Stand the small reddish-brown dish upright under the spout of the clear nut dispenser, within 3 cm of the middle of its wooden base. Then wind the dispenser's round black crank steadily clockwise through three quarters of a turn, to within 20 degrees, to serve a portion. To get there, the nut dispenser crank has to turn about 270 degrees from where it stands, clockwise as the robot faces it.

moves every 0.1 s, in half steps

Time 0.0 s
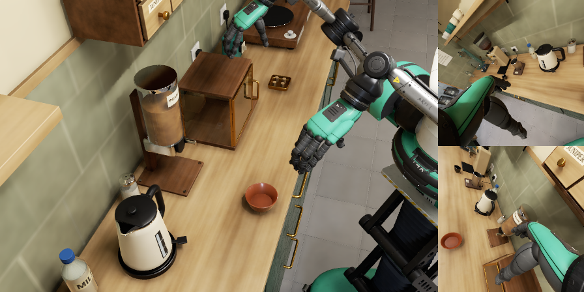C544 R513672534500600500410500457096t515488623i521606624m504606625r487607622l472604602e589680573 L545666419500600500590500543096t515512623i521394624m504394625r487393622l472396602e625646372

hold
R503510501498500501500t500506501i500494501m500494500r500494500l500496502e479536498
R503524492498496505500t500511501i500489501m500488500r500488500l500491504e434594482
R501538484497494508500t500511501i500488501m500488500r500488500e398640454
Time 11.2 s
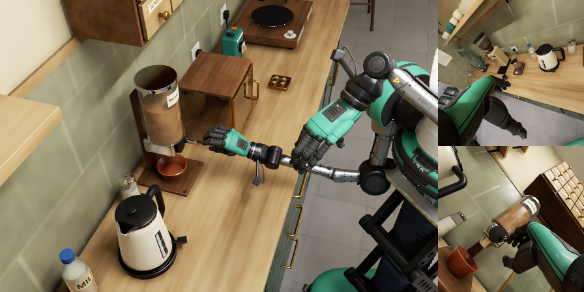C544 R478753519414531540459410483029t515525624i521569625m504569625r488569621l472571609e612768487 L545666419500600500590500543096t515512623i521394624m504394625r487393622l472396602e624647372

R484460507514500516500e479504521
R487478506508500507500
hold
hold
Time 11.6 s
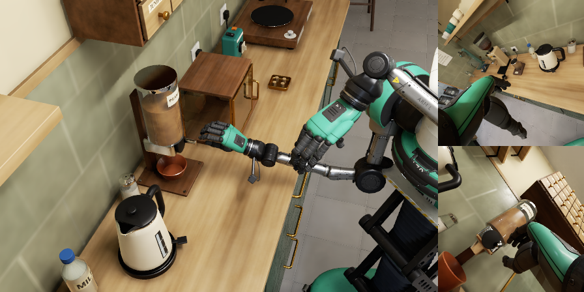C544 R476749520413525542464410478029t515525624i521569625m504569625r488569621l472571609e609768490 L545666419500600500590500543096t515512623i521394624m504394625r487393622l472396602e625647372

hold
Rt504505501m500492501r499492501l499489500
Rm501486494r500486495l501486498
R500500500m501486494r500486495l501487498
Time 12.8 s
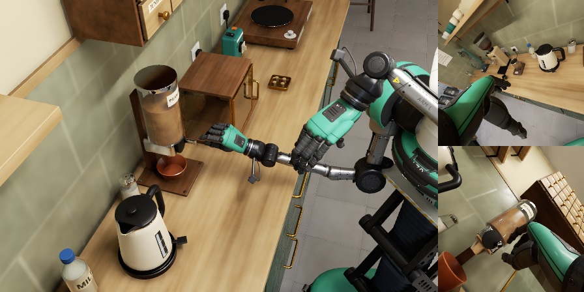C544 R476749520413525542464409478010t519530625i521569625m505543614r489540609l478542598e609768490 L545666419500600500590500543096t515512623i521394624m504394625r487393622l472396602e624647372

hold
R490500502
R477500506
R464498512
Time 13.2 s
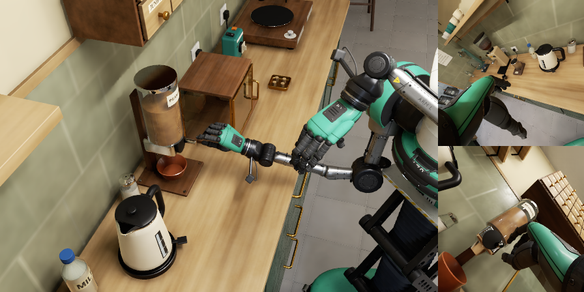C544 R473749520413525542464409478010t519530625i521569625m505543614r489540609l479542598e607768491 L545666419500600500590500543096t515512623i521394624m504394625r487393622l472396602e625647372

R455500512e457496522
R453504499e458494515
R461510487496500502500e465492501
R476514482485500507500e477492484
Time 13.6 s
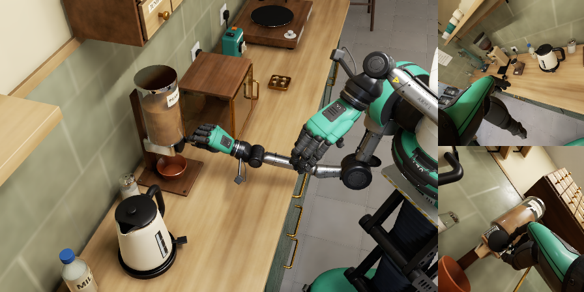C544 R464750520412525541465409480010t519530625i521569625m505543614r489540609l479542598e599767493 L545666419500600500590500543096t515512623i521394624m504394625r487393622l472396602e625647372

R492516486472500511500e488492479
R499518487464500512500e494494483 L502498499
R497518488462500513500e494494487
R496518486462500513500m501498498e493496490
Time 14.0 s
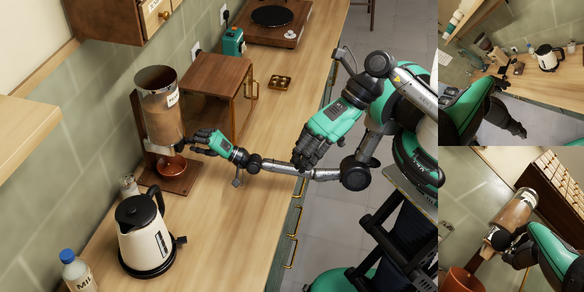C544 R463754519410526535474404503011t519530625i521569625m504544615r489540609l479542598e597766490 L545665420500600500590500543096t515512623i521394624m504394625r487393622l472396602e625646372

R494514483462500513500m501497497e492496493
R494512481462500513500m501496497e493496494
R495508480462500513500e491496495
R495504480462500513500e492496497
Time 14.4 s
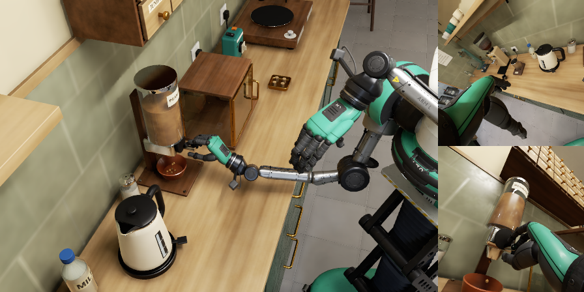C544 R462757516408526528483406529010t519530625i521569625m505541613r489540609l479542598e595765490 L545665419500600500590500543096t515512623i521394624m504394625r487393622l472396602e625646372

R497502479463500515500i501499500m500499500e491496500
R497498479463500515500m500502501e489496501
R496496477462500513500i501498500m500504502e489498501
R495492480462500513500m500505502e490498502
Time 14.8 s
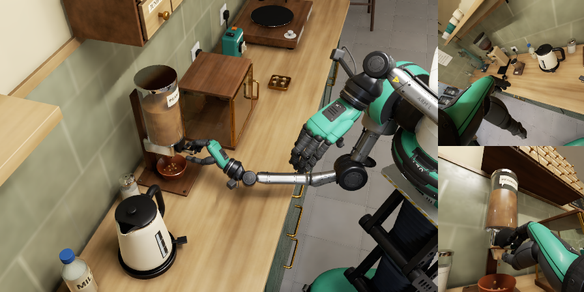C544 R461757513405523522492416554011t519530625i522569626m505542614r489540609l479542598e593764490 L545666419500600500590500543096t515512623i521394624m504394625r487393622l472396602e625646372

R495488480462500513500i499497500m500506503e488498503
R496486482463500515500i498496499e487496506
R497486484463500515500m499504502e487496506
R496484486461500516500i498497498m499502501e488496508
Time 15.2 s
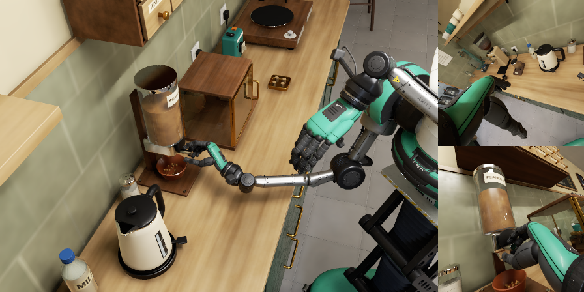C544 R460755510403518516500433574011t519530625i520568625m505545615r489540609l479542598e591764492 L545665419500600500590500543096t515512623i521394624m504394625r487393622l472396602e625646372

R496482486460500514500i499497498m499501501e486498508
R497480488462500513500i501497498m500499500e487498510
R499478492463498515500i502498500m501497500e488498512
R500478496463500515500i504498501m501497500e490496516
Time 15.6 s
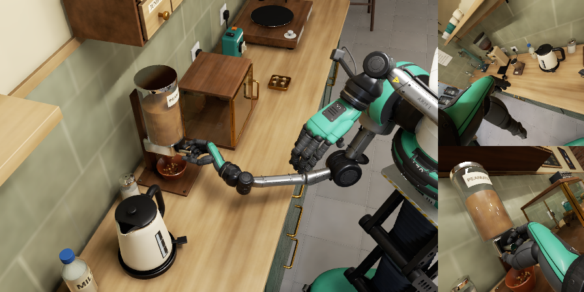C544 R459752508401512512505456590010t519530625i521568624m505542615r489540609l479542598e588763494 L545666419500600500590500543096t515512623i521394624m504394625r487393622l472396602e625647372

R501480497462500513500i504498501m500497499e488496517
R501480497462500513500i502498501m500498498e489498518
R504480498463500515500i499500501m500501498e489498520
R504480505465500514500i496501501m500503498e489498525
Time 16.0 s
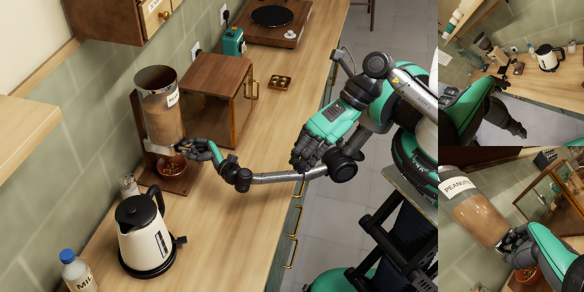C544 R459749508401505510509482598009t519530625i523568626m505541613r489540609l479542598e586763498 L544666419500600500590500543096t515512623i521394624m504394625r487393622l472396602e625647372

R506480508464500512500i496502500m499505499e491498528
R506484513462500513500i496501499m499506501e492500530
R507488515462500513500i496501499m499507504e491498533
R507490516462500513500i498500499m500505506e492498535
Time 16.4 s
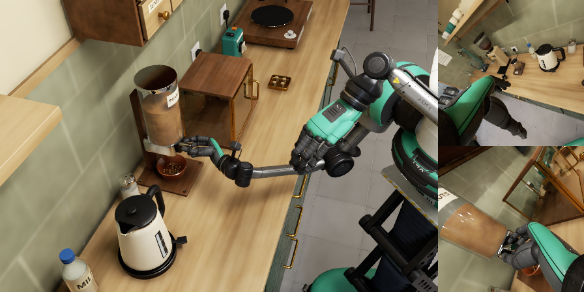C544 R460746510400497509509510599013t519530625i518570626m504546613r489540609l479542598e584763504 L545666419500600500590500543096t515512623i521394624m504394625r487393622l472396602e625647372

R506492519464500512500i501499499m500500503e493496534
R506494519464500512500i503499500m501496501e497498528
R505496522462500513500m500493500e496498526
R507498521462500513500m500493499e501502517
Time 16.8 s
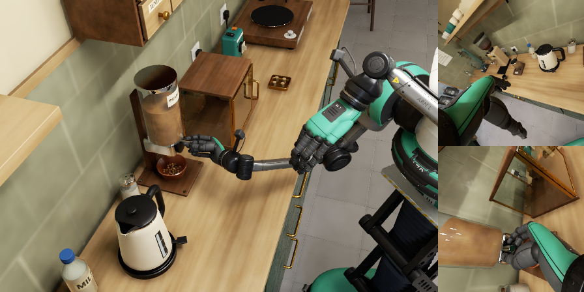C544 R461745513401491511507537593010t519530625i521569625m505541615r489540609l479542598e583762510 L544666419500600500590500543096t515512623i521394624m504394625r487393622l472396602e625646372

R508498518466500513500m500495497
R508496512479500507500m500500497
R505498506m500507501
R505504496m499508501
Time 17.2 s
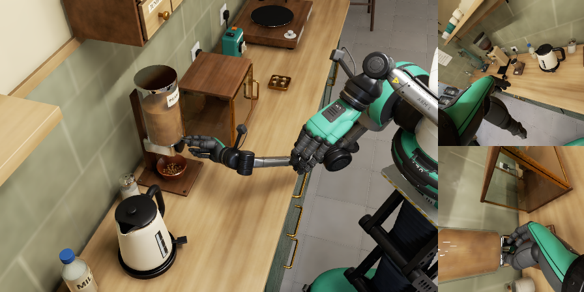C544 R462745515402487512504549587010t519530625i521569625m505541614r489540609l479542598e584763510 L544666419500600500590500543096t515512623i521394624m504394625r487393622l472396602e625647372

R508512488m499508501
R522514481m499507500e512506508
R538512478m501500500e521508521
R552506479m501496500e530512522
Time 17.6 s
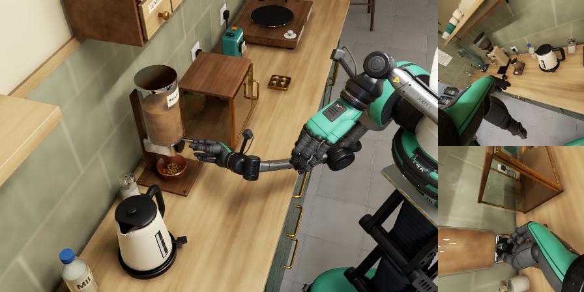C544 R467748511401488512505548587013t519530625i521569625m505548614r489540609l479542598e586764512 L545665419500600500590500543096t515512623i521394624m504394625r487393622l472396602e625646372

R554500480
R545498484
R533498490
R517500494m500499500
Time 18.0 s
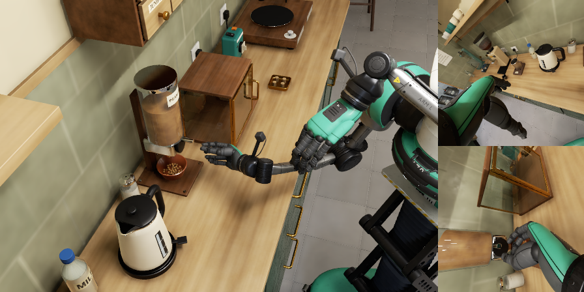C544 R476748508401488512504548587011t519530625i521569625m505543614r489540609l479542598e593766513 L545665419500600500590500543096t515512623i521394624m504394625r487393622l472396602e625647372

hold
hold
hold
R521494493t496499499i500496500m499520510r498519511l495520510
